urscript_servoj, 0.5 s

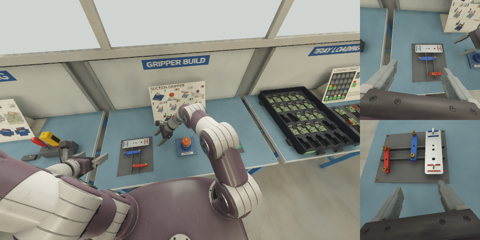R joints -15 58 39 52 -116 -48 -138, 475 73 91, -12 66 -74, 98 18 0, 74. L joints 60 0 27 140 94 39 19, 307 337 307, 66 -12 -75, -20 -98 -1, 94. Torso joints 901. Base. Camera 16 -10 889, 60 -9 -80, -15 -99 0
servoj([-0.2537, 1.0165, 0.6864, 0.9059, -2.0324, -0.8430, -2.4030]) # right
rq_move(55) # right
servoj([1.0515, 0.0031, 0.4647, 2.4360, 1.6335, 0.6829, 0.3399]) # left
rq_move(0) # left
set_torso([0.901])
set_base([0.000, 0.000, 0.0000])

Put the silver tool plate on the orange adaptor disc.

servoj([-0.4234, 1.2382, 0.5461, 0.7225, -1.8978, -0.7580, -2.2141]) # right
